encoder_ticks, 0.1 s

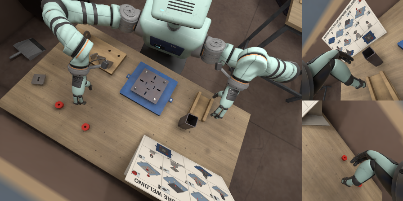R joints 113 83 -62 111 -129 100 -155, 583 -229 134, -1 0 -100, 100 2 -1, 50, tips 13 8 104, 18 70 105, 3 70 105. L joints 119 103 -52 131 137 -117 104, 449 275 182, 0 0 -100, -99 -13 0, 68, tips 13 1 104, 17 -79 105, 3 -80 105. Torso joints 81. Base. Camera 696 20 690, -32 1 -95, -33 94 12
3338,2996,1342,3317,583,3188,282,50,13,8,104,18,70,105,3,70,105,3405,3223,1459,3537,3602,722,3233,68,13,1,104,17,-79,105,3,-80,105,81,0,0,2048

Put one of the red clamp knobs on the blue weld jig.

3312,2957,1330,3269,563,3143,282,50,13,8,104,18,70,105,3,70,105,3405,3223,1459,3537,3602,722,3232,68,13,1,104,17,-80,105,4,-80,105,81,0,0,2048
